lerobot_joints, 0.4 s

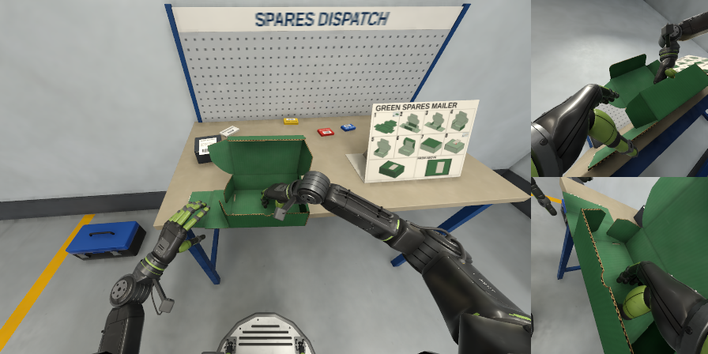R joints 48 31 -59 112 45 -71 21, 451 -29 17, 1 1 -100, 70 71 2, 44, tips 16 28 124, 21 83 126, 4 90 125, -13 95 122, -27 94 107. L joints -24 5 18 117 116 -49 -96, 382 189 49, 76 -52 -39, -31 23 -92, 96, tips 15 13 123, 21 -105 124, 4 -106 125, -12 -107 122, -28 -103 103. Torso joints 440. Base. Head 0 45. Camera 100 0 532, 71 0 -71, 0 -100 0
{"right_j1.pos": 47.7, "right_j2.pos": 31.1, "right_j3.pos": -59.3, "right_j4.pos": 111.6, "right_j5.pos": 44.8, "right_j6.pos": -70.7, "right_j7.pos": 20.9, "right_grip.pos": 45, "right_thumb_x.pos": 16.0, "right_thumb_y.pos": 27.6, "right_thumb_z.pos": 123.6, "right_index_x.pos": 20.5, "right_index_y.pos": 82.7, "right_index_z.pos": 126.2, "right_middle_x.pos": 4.1, "right_middle_y.pos": 89.7, "right_middle_z.pos": 125.3, "right_ring_x.pos": -12.6, "right_ring_y.pos": 94.8, "right_ring_z.pos": 121.6, "right_little_x.pos": -27.2, "right_little_y.pos": 94.5, "right_little_z.pos": 107.2, "left_j1.pos": -24.4, "left_j2.pos": 4.9, "left_j3.pos": 18.3, "left_j4.pos": 117.1, "left_j5.pos": 116.2, "left_j6.pos": -48.9, "left_j7.pos": -96.3, "left_grip.pos": 100, "left_thumb_x.pos": 15.0, "left_thumb_y.pos": 12.7, "left_thumb_z.pos": 122.8, "left_index_x.pos": 20.7, "left_index_y.pos": -105.3, "left_index_z.pos": 124.3, "left_middle_x.pos": 3.6, "left_middle_y.pos": -105.9, "left_middle_z.pos": 125.3, "left_ring_x.pos": -12.2, "left_ring_y.pos": -107.0, "left_ring_z.pos": 121.9, "left_little_x.pos": -27.9, "left_little_y.pos": -103.1, "left_little_z.pos": 102.9, "t1.pos": 440.3, "forward.pos": 0.0, "left.pos": 0.0, "turn_left.pos": 0.0, "pan.pos": 0.0, "tilt.pos": 45.1}

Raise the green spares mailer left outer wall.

{"right_j1.pos": 47.1, "right_j2.pos": 31.2, "right_j3.pos": -59.9, "right_j4.pos": 111.0, "right_j5.pos": 44.6, "right_j6.pos": -70.6, "right_j7.pos": 20.6, "right_grip.pos": 77, "right_thumb_x.pos": 14.7, "right_thumb_y.pos": 3.0, "right_thumb_z.pos": 124.8, "right_index_x.pos": 20.9, "right_index_y.pos": 92.0, "right_index_z.pos": 126.1, "right_middle_x.pos": 4.0, "right_middle_y.pos": 93.0, "right_middle_z.pos": 125.3, "right_ring_x.pos": -12.6, "right_ring_y.pos": 95.0, "right_ring_z.pos": 121.6, "right_little_x.pos": -27.5, "right_little_y.pos": 96.1, "right_little_z.pos": 107.1, "left_j1.pos": -21.1, "left_j2.pos": 5.6, "left_j3.pos": 12.0, "left_j4.pos": 112.9, "left_j5.pos": 122.3, "left_j6.pos": -41.5, "left_j7.pos": -105.7, "left_grip.pos": 100, "left_thumb_x.pos": 15.1, "left_thumb_y.pos": 12.6, "left_thumb_z.pos": 122.8, "left_index_x.pos": 20.7, "left_index_y.pos": -106.3, "left_index_z.pos": 124.3, "left_middle_x.pos": 3.6, "left_middle_y.pos": -106.1, "left_middle_z.pos": 125.3, "left_ring_x.pos": -12.1, "left_ring_y.pos": -107.2, "left_ring_z.pos": 121.8, "left_little_x.pos": -28.2, "left_little_y.pos": -105.0, "left_little_z.pos": 102.6, "t1.pos": 440.5, "forward.pos": 0.1, "left.pos": 0.0, "turn_left.pos": 0.0, "pan.pos": -0.1, "tilt.pos": 45.1}
